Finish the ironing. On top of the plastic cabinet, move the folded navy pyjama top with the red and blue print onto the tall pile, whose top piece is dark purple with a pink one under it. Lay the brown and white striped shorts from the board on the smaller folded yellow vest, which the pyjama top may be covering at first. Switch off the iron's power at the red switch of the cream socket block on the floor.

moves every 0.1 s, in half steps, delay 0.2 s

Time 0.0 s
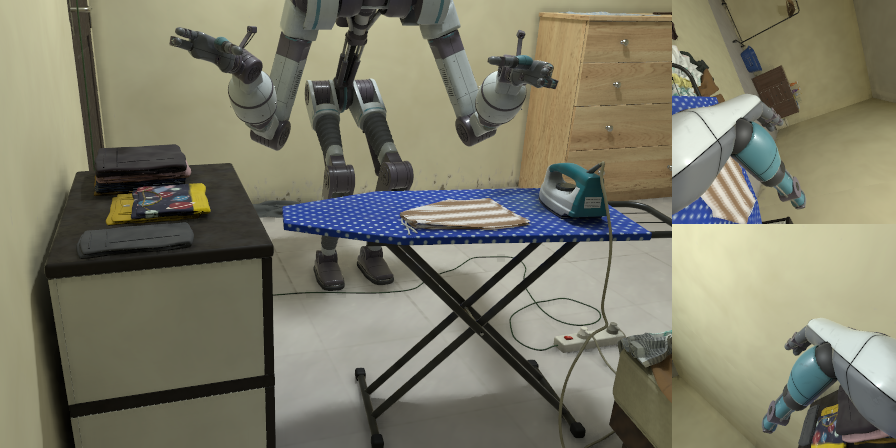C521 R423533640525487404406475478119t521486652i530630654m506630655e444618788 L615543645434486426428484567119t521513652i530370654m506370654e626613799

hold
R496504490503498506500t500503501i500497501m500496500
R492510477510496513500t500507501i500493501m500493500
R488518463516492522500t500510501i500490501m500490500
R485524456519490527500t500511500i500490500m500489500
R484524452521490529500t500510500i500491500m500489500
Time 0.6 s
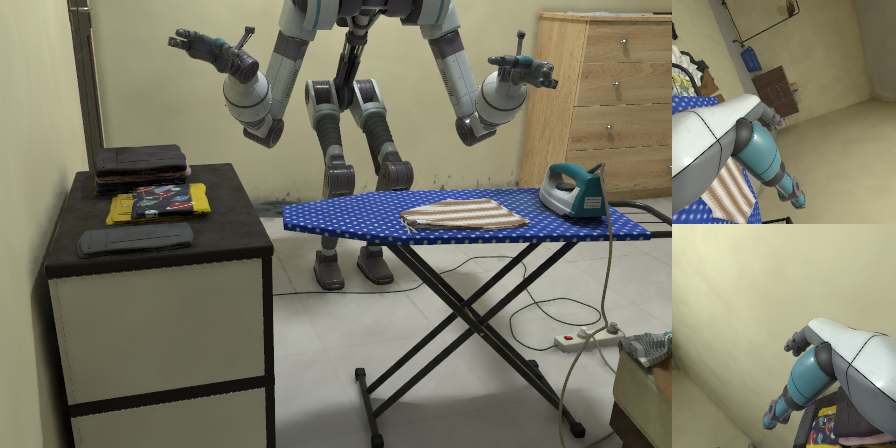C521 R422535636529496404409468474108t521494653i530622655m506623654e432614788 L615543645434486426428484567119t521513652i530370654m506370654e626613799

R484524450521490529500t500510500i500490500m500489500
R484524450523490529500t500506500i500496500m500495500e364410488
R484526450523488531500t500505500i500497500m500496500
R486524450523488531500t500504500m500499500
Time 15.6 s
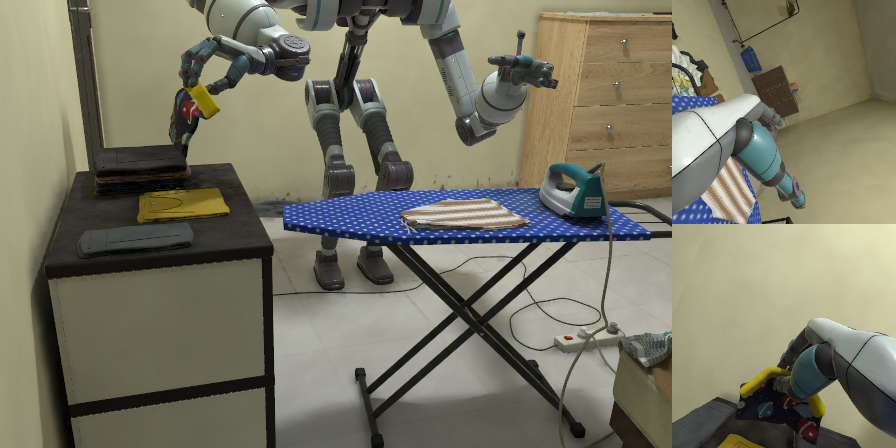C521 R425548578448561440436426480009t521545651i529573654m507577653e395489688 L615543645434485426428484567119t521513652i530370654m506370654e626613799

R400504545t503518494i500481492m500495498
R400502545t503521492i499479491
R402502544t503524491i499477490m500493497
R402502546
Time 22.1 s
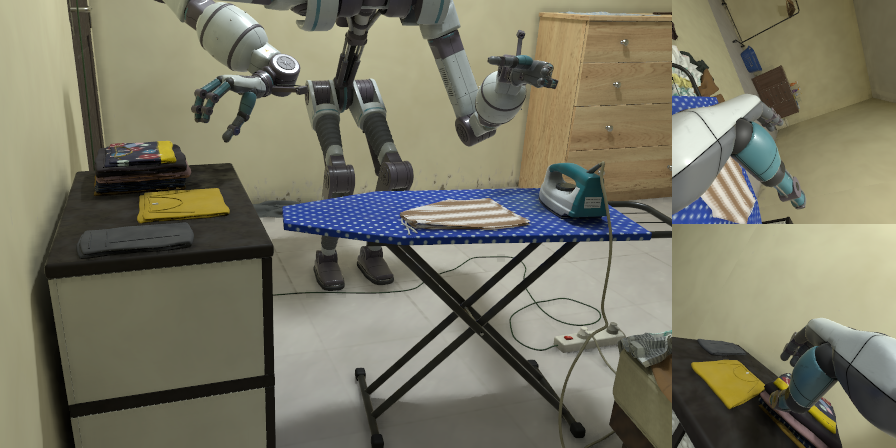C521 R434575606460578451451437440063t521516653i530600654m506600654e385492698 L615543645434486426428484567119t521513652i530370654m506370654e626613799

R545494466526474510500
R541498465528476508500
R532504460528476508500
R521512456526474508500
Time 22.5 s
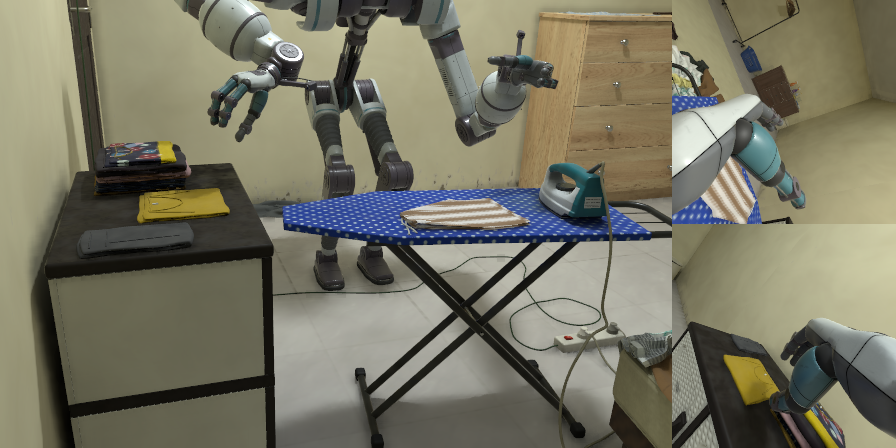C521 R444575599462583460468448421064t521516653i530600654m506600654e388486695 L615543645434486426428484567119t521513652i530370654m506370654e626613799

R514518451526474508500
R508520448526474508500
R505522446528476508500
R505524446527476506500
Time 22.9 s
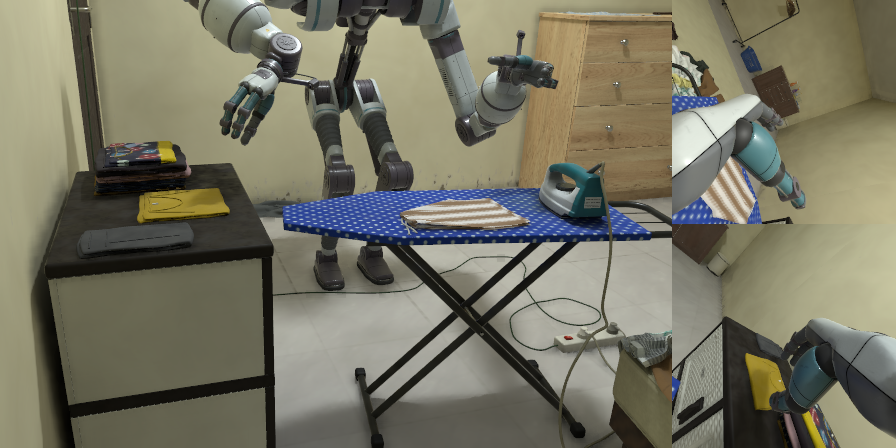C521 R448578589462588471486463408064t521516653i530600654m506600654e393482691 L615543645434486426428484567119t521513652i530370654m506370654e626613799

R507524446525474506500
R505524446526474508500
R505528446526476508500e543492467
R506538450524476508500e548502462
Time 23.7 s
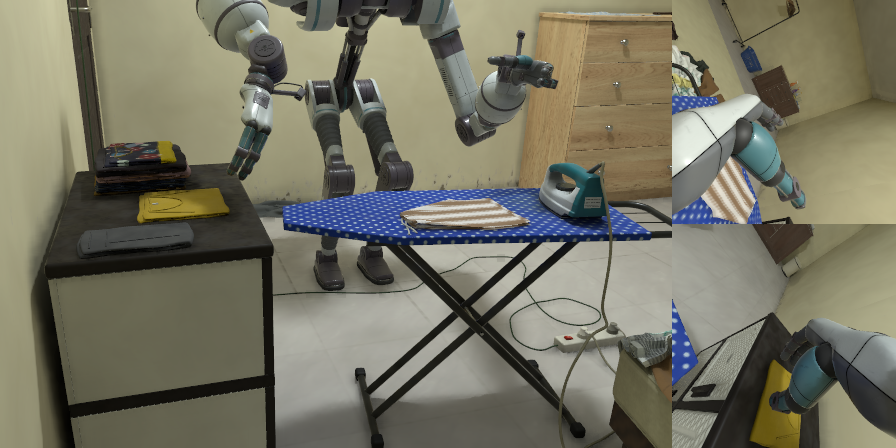C521 R450593570458590490520499402064t521516653i530600654m506600654e411480676 L615543645434486426428484567119t521513652i530370654m506370654e626613799

R498532502
R500512502
hold
hold
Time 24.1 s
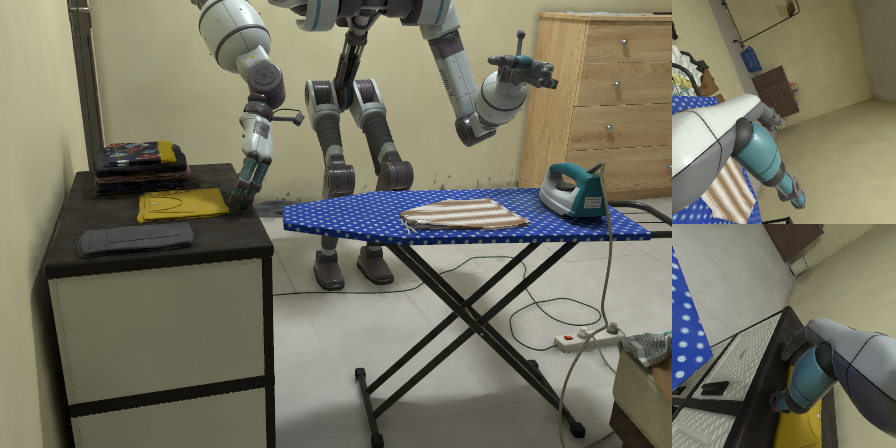C521 R450604569459591491521500402064t521516653i530600654m506600654e413485674 L615543645434486426428484567119t521513652i530370654m506370654e626613799

hold
hold
R479500493
R457500487
R444500483
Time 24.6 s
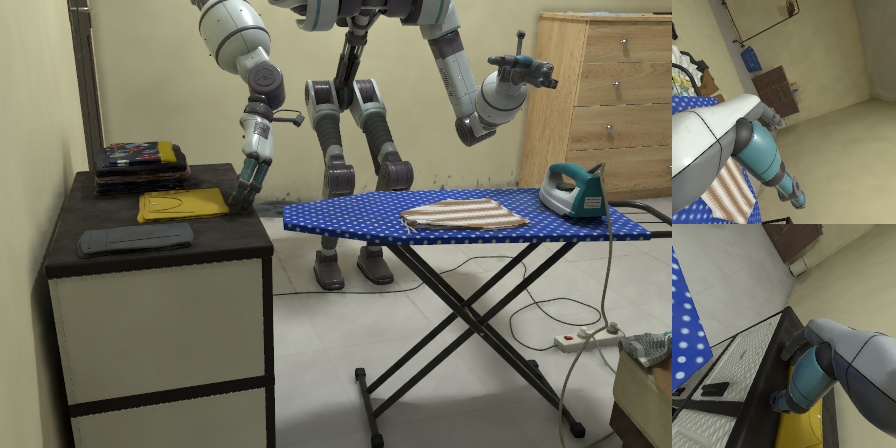C521 R450604569459591490521499402064t521516653i530600654m506600654e412485675 L615543645434486426428484567119t521513652i530370654m506370654e626613799

R444500483
R444500483
R446502482
R453502485
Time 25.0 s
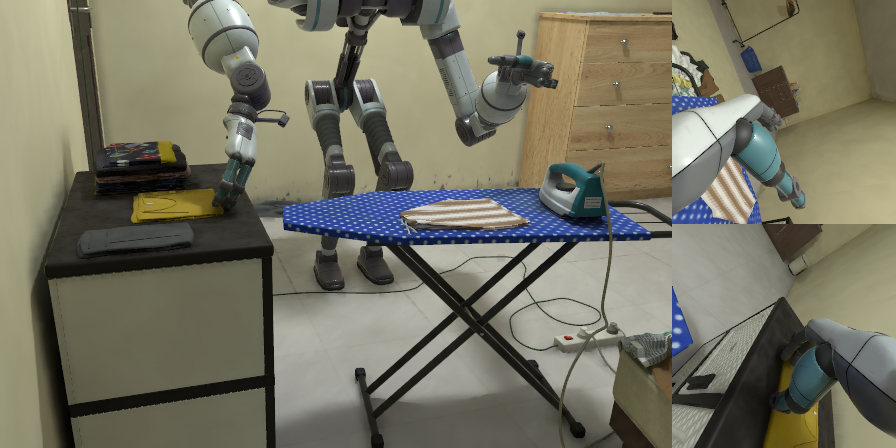C521 R439604566459591491521500402064t521515653i530600654m506600654e409486677 L615543645434486426428484567119t521513652i530370654m506370654e626613799

R462502488
R477502494
R493498497
R514476500
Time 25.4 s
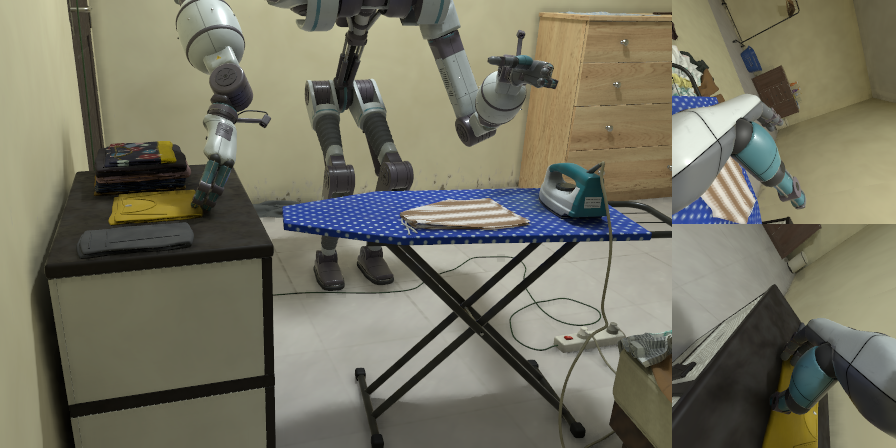C521 R430604563459591491521500402065t521515653i530600654m506600654e408486678 L615543645434486426428484567119t521513652i530370654m506370654e626613799

R526450500
R528420499
R524406500
R522400498
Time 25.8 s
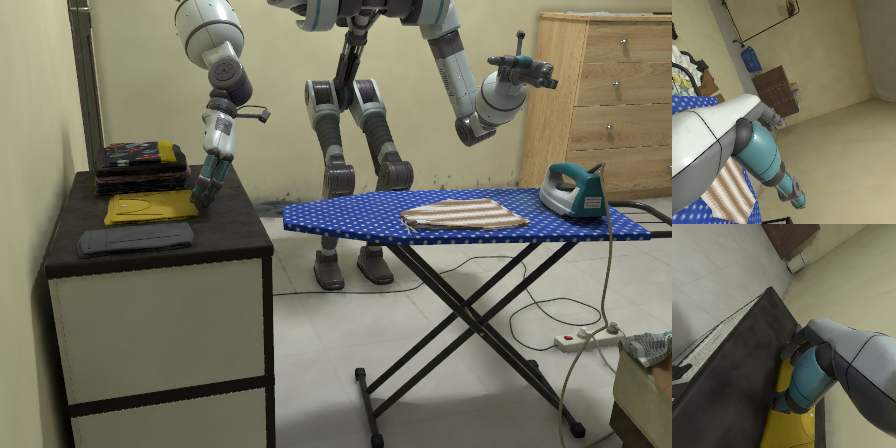C521 R433597563459591490521499402064t521515653i530600654m506600654e407481679 L615543645434486426428484567119t521513652i530370654m506370654e626613799

R520410499
R512444498
R504480499
hold
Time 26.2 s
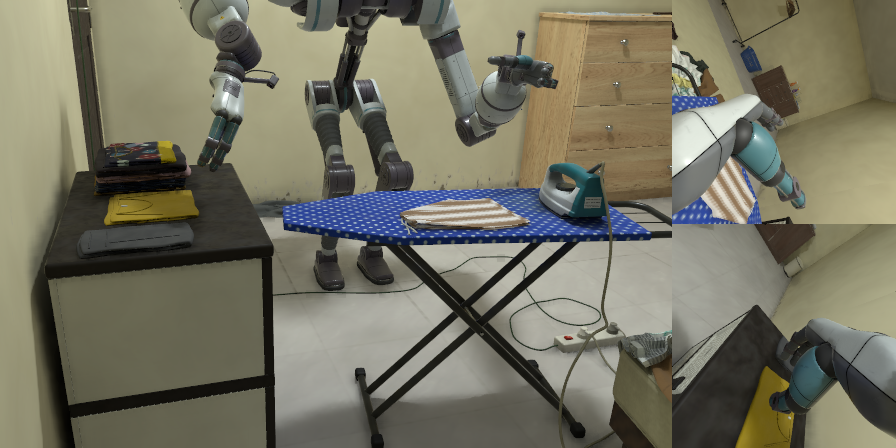C521 R437578562459591490521499402064t521515653i530601654m506600654e406472682 L615543645434485426428484567119t521513652i530370654m506370654e626613799

hold
R517502507493500493500m500501500
R537502516484500486500t500496500i500504500m500505500
R550500522479502481500t500493500i500507500m500508500
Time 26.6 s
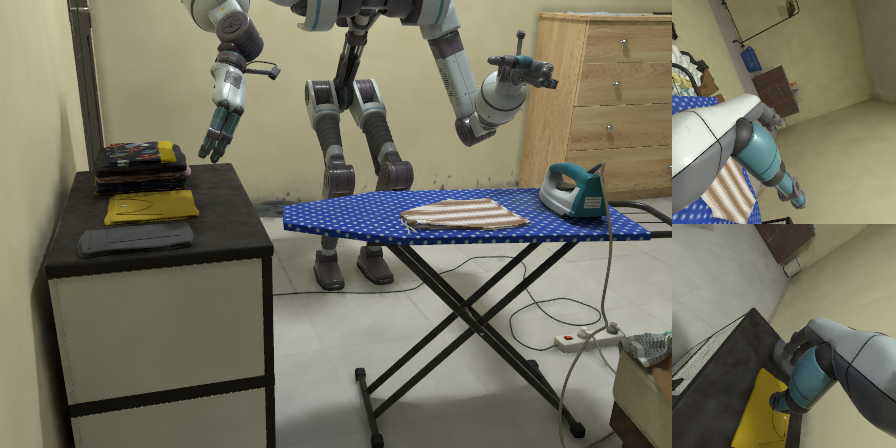C521 R438577562459591490521499402064t521515653i530600654m506600654e405473683 L615543645434486426428484567119t521513652i530370654m506370654e626613799

R556496523476502476500t500490500i499510500m500510500
R561486525473500474500t500489500i499511500m500511500
R559478525473500474500t500488500i500511500m500511500
R559474525473500474500t500488500i500511500m500511500
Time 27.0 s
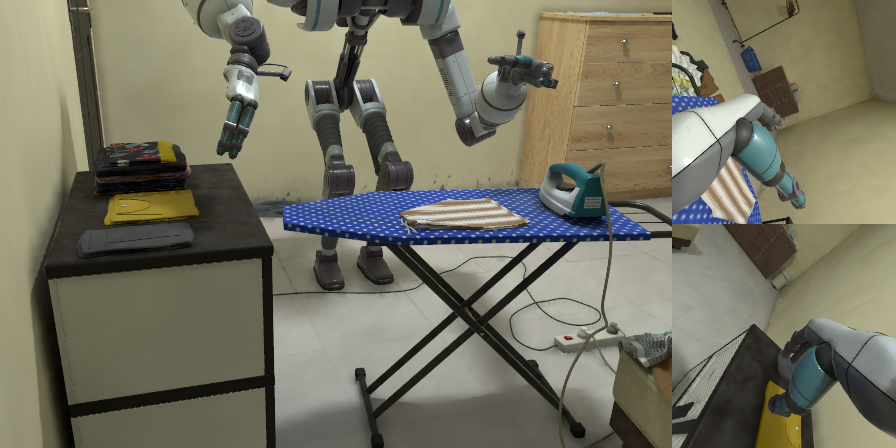C521 R449577566473593475519480404082t521507653i530609655m505609654e397479688 L615543645434486426428484567119t521513652i530370654m506370654e626613799

R558474523471500474500t500489500i500510500m500511500
R558474523471500474500t500490499m500511500
R559474525473500474500t501493499i500505500m500508500
R563474524475500474500i500505499
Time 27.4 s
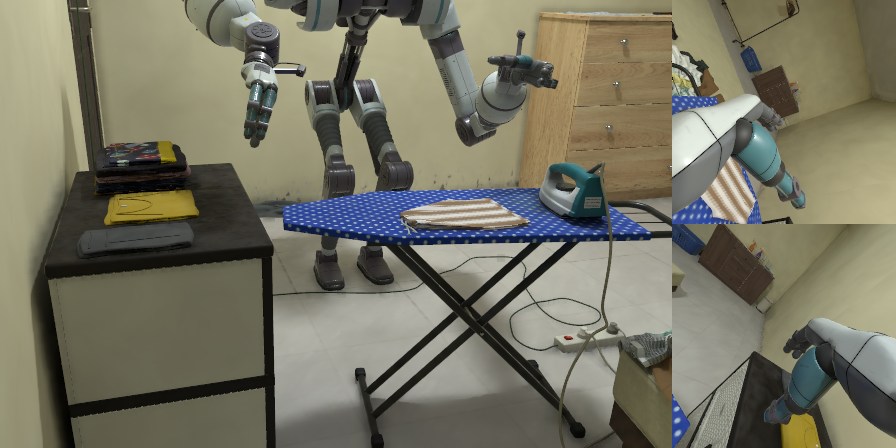C521 R463571570489589457513458410112t521492653i530624655m505624655e390487693 L615543645434486426428484567119t521513652i530370654m506370654e626613799

R571478523479498471500
R580488519489492469500
R585500514501486469500
R584508508512484472500
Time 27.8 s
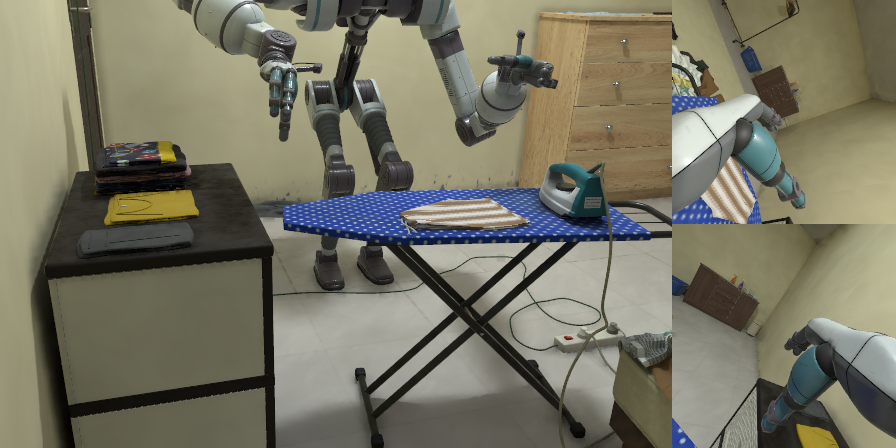C521 R478565575506582443503443418119t522487652i530630654m505630655e389493693 L615543645434486426428484567119t521513652i530370654m506370654e626613799

R578514507518482475500
R576512504520480476500
R572514504520480476500
R574516504520480476500
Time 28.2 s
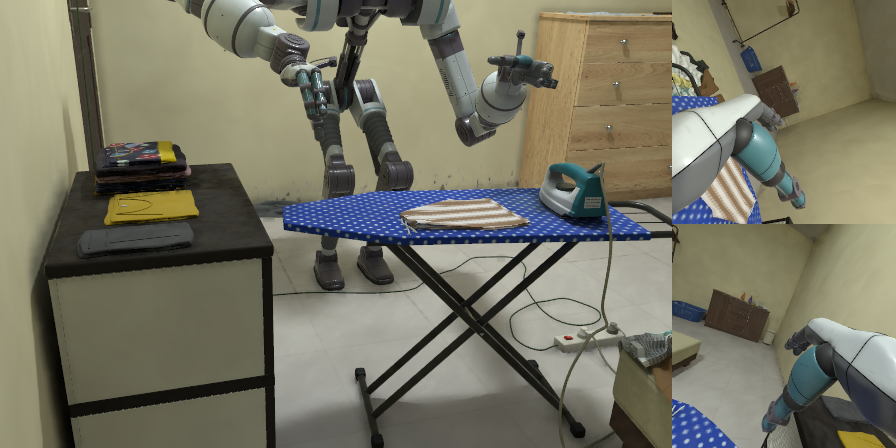C521 R496567577529583452503449414119t522487652i530630653m505630655e394493688 L615543645434486426428484567119t521513652i530370654m506370654e626613799

R574520504523480478500
R573518502523480478500
R573522502523480478500
R576536504523480480500
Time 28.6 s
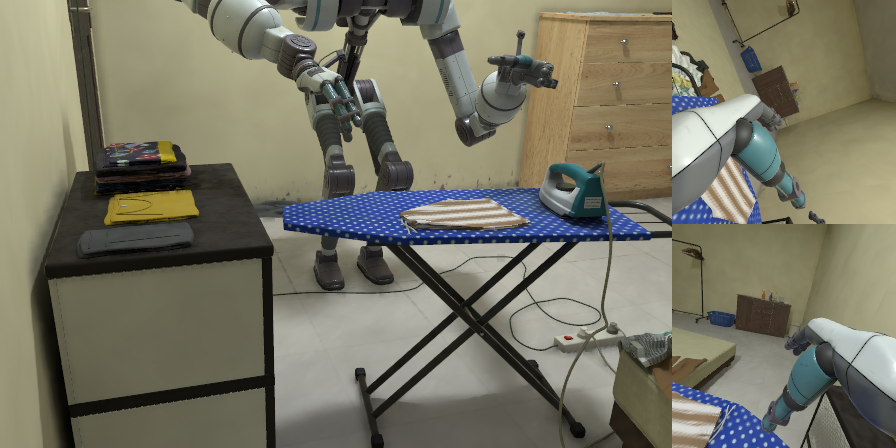C521 R513571578548583471508463408119t522487652i530630653m505630655e401493682 L615543645434486426428484567119t521513652i530370654m506370654e626613799

R576552504526482484500
R572570504527486490500
R565578503528488495500
R559584504526490500500
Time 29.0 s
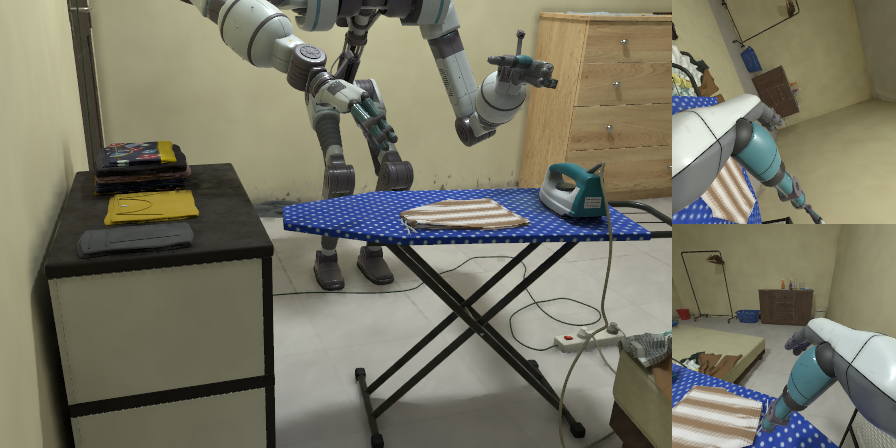C521 R529579580562578493517478404119t522487652i530630653m505630655e414495672 L615543645434486426428484567119t521513652i530370654m506370654e626613799

R553580503522492500500
R541568505518494501500
R529550503514496502500
R516524501
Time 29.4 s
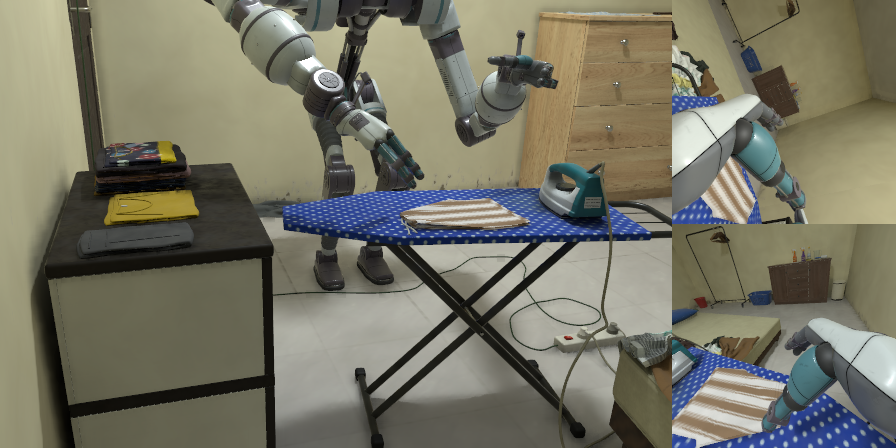C521 R542596581563577512524496403119t522487652i530630654m505630655e432495663 L615543645434486426428484567119t521513652i530370654m506370654e626613799

hold
hold
hold
hold
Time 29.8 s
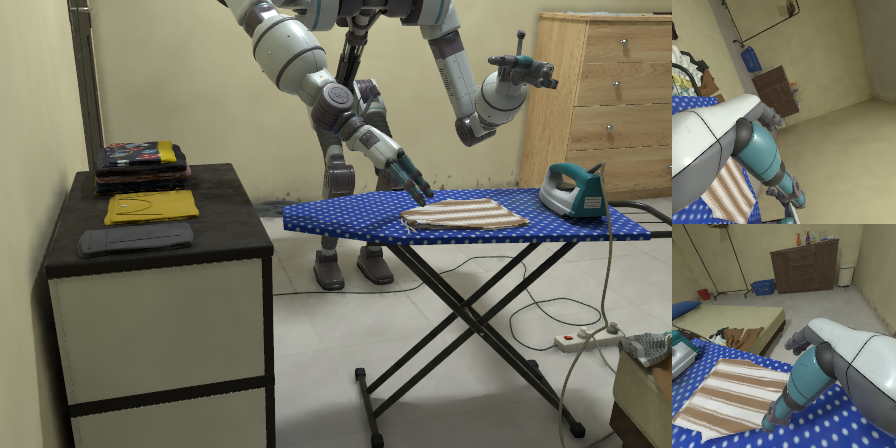C521 R545601582562577516525500403119t522487652i530630654m505630655e436495661 L615543645434486426428484567119t521513652i530370654m506370654e626613799

R500500500i499500500m500492500
Ri496500500m500468494
Ri494500500m501439471
Ri494500499m503437445
Ri496500500m503462452
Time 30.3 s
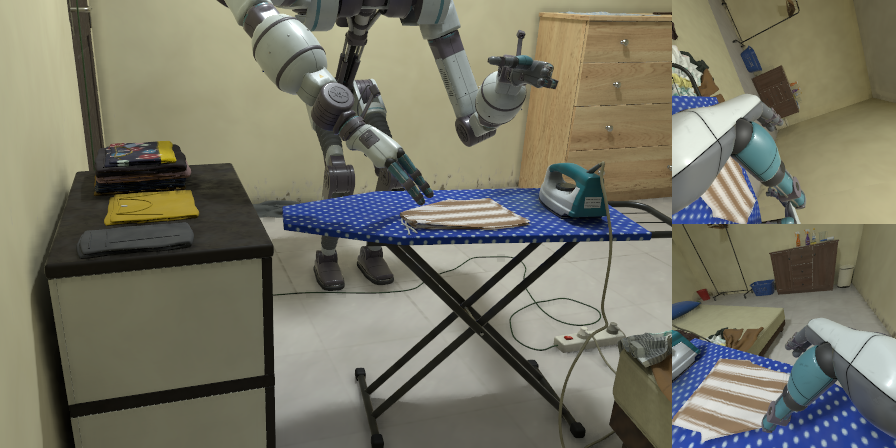C521 R545601582562577516525500403111t522487652i527630653m505607651e436495661 L615543645434486426428484567119t521513652i530370654m506370654e626613799

hold
Rm500497491
Rm500499494
hold
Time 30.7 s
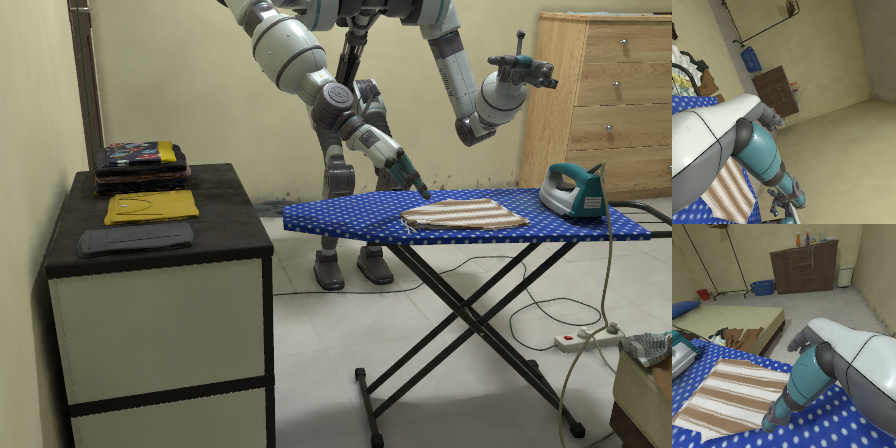C521 R545601582562577516525500403085t522487652i522629653m508555598e436495661 L615543645434486426428484567119t521513652i530370654m506370654e626613799

hold
hold
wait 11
R504522501
R509544503
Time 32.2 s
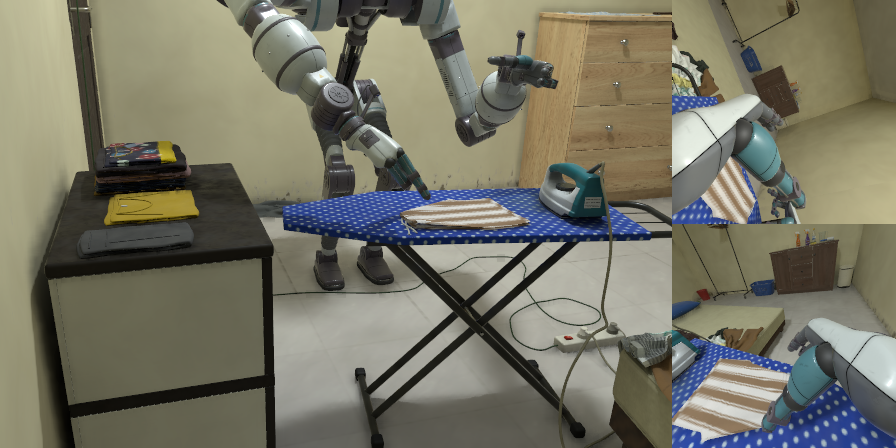C521 R545601582562577516525500403085t522487652i522630653m508554593e436495661 L615543645434486426428484567119t521513652i530370654m506370654e626613799

R511562504
R512562502
R511554502
R509540503
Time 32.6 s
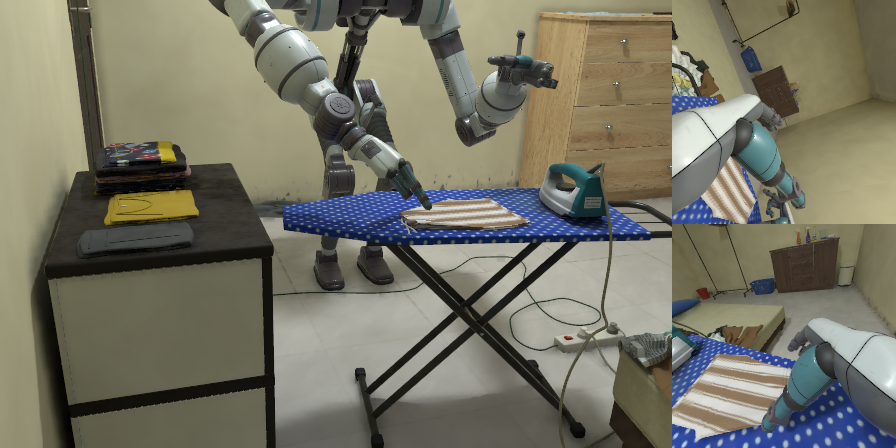C521 R547610582562577517526500403085t522487652i522630653m508554593e438505661 L615543645434486426428484567119t521513652i530370654m506370654e626613799

R504522501
R502508502
hold
hold
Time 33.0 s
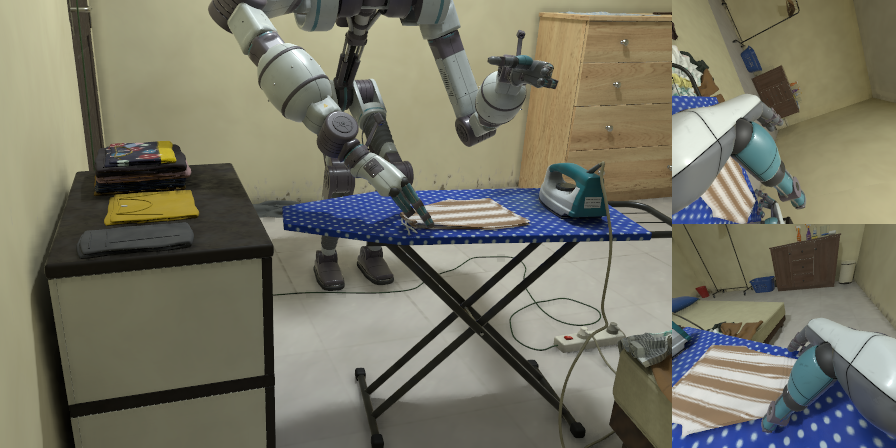C521 R548618582562577516525500403085t522487652i522630653m508554593e439511661 L615543645434486426428484567119t521513652i530370654m506370654e626613799

hold
R500502500
R500506500
R500510500
R500512500
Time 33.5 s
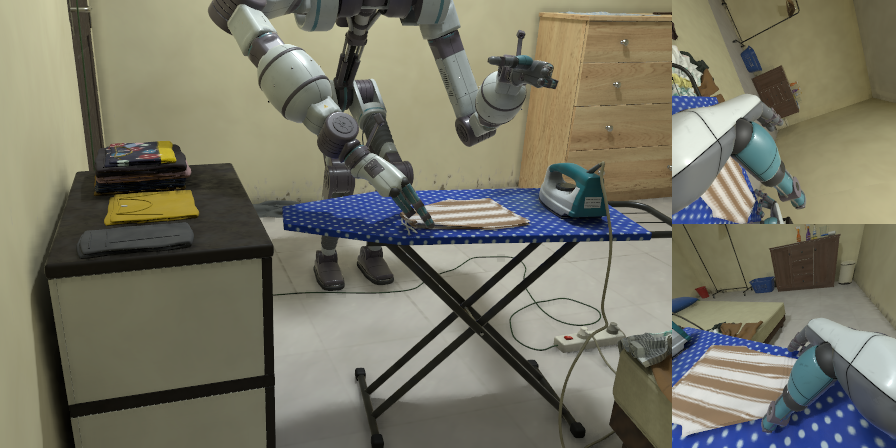C521 R548618583562577516525500403085t522487652i522630653m508554593e439512661 L615543645434486426428484567119t521513652i530370654m506370654e626613799

R500512500
R500512500
R500512500
R500512500
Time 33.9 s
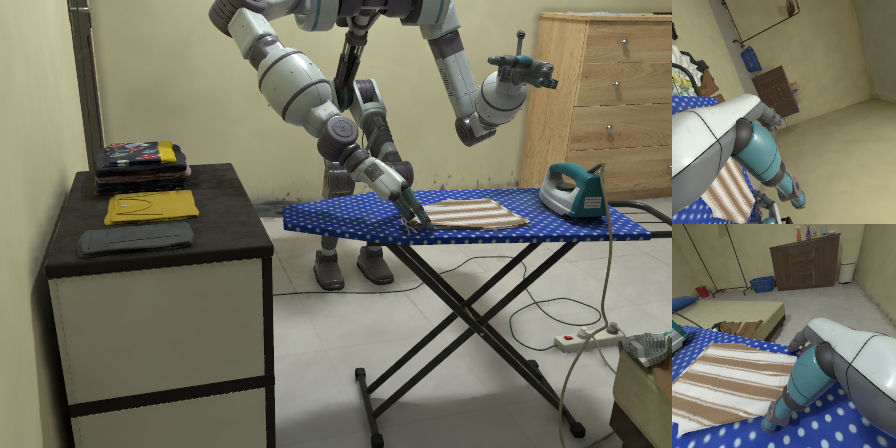C521 R548620583562577516525500403085t522487652i522630653m508554593e439514661 L615543645434486426428484567119t521513652i530370654m506370654e626613799

R500500500t499500500
Rt498500500i499500500
hold
hold
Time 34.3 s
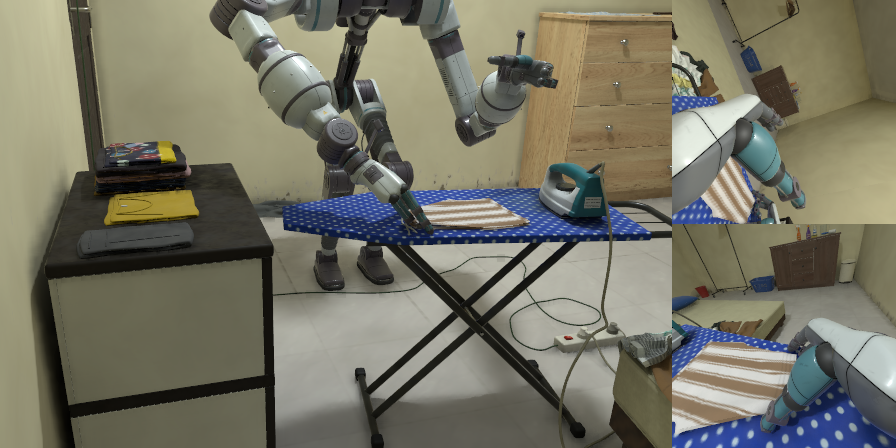C521 R548621583562577516526500403085t522486652i522630653m508554593e439514661 L615543645434486426428484567119t521513652i530370654m506370654e626613799

hold
R500500500
Rt499502501i500498501
R500502500t499505501i500495501
R500504500t500506501
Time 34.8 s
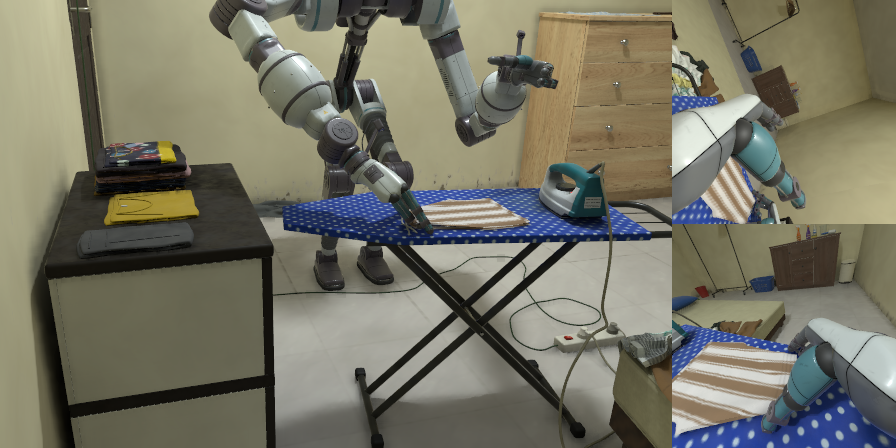C521 R548621583562577516525500403086t522486652i522630653m508554593e439514661 L615543645434486426428484567119t521513652i530370654m506370654e626613799

R500504500t499507501i499495501
R500506500i499495500
Rt499505501i499497500
Ri499498499
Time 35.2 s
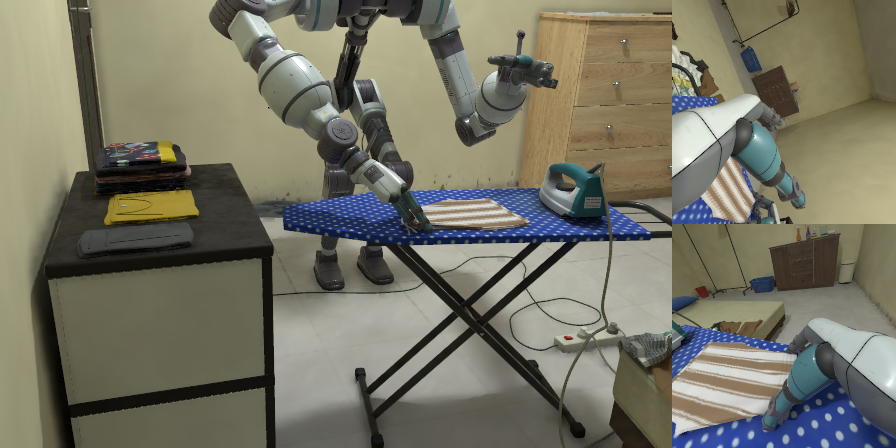C521 R548621582562577516525500403077t522491652i522622655m508554593e439515661 L615543645434486426428484567119t521513652i530370654m506370654e626613799

Ri499500499
Ri499500499
Rt499498500i499501499
Rt498506501i499500500m500500499
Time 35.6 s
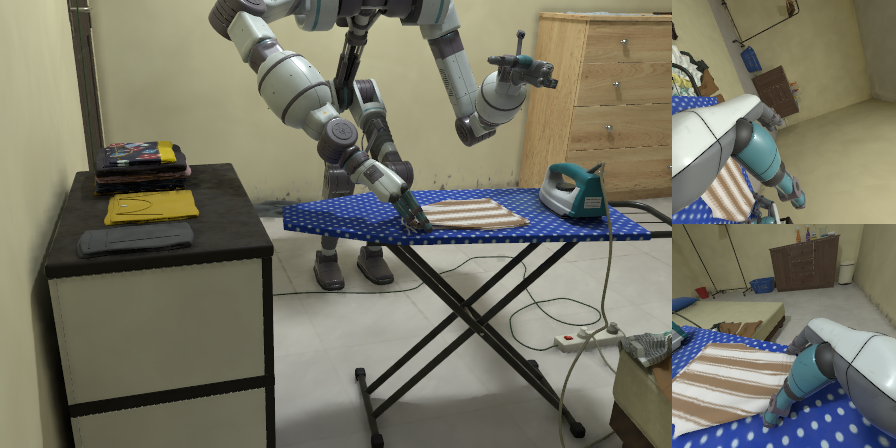C521 R548621582562577516525500403074t523492654i522617656m508554593e439514661 L615543645434486426428484567119t521513652i530370654m506370654e626613799

R502508502t499520503i500486501m500500496
Rt499533503i501473501
Rt499533502i501471500m501500496
R502510502t498524500i501483499m501500496
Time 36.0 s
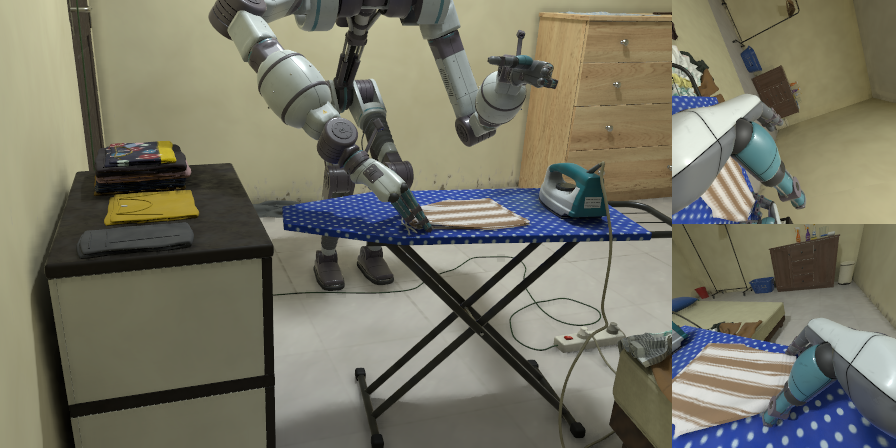C521 R548620582562577516525499403061t525500656i523609658m508554591e439514661 L615543645434486426428484567119t521513652i530370654m506370654e626613799

R500510502t499536491i504465486m500500496
Rt499534488m500500496
R500506500t499541485i504468487m500500496
Rt499531489i503476492m500500496
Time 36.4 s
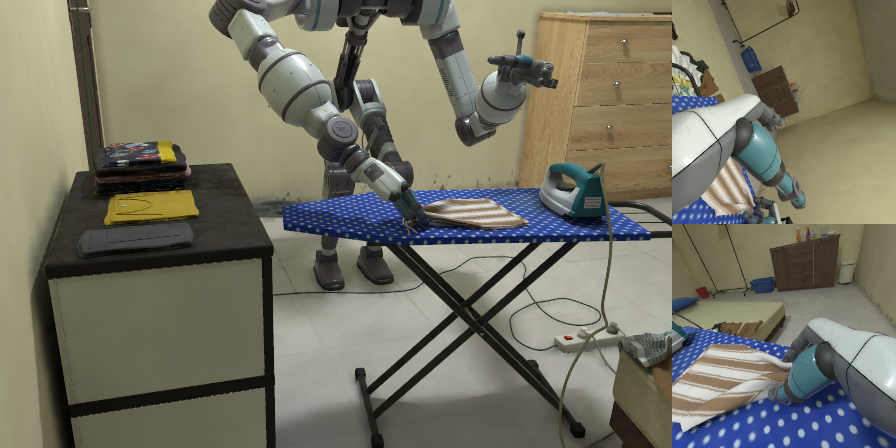C521 R548620583562577516525500403004t526538654i526570652m509554586e439514661 L615543645434486426428484567119t521513652i530370654m506370654e626613799

R500502500m500500496
R500506500i504475490
Ri503474488m500501498
Rt500530487i502473487m500501498
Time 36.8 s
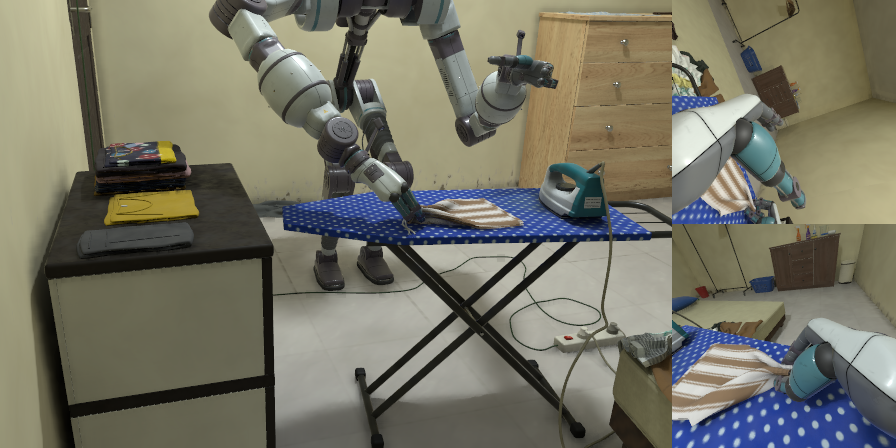C521 R548620583562577516525500403000t525544653i527569653m509554581e439514661 L615543645434485426428484567119t521513652i530370654m506370654e626613799

hold
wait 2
R504480501
R511458502i503473487
R517432503
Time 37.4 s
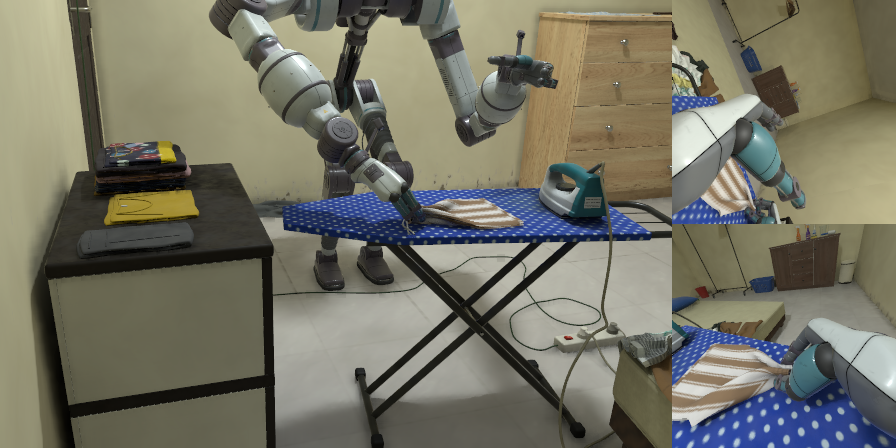C521 R548620583562577516525500403000t525544653i527568653m509555578e439513661 L615543645434486426428484567119t521513652i530370654m506370654e626613799

R517422507
R517416505t502531488
R515426506
R513440504t502528489i505475489
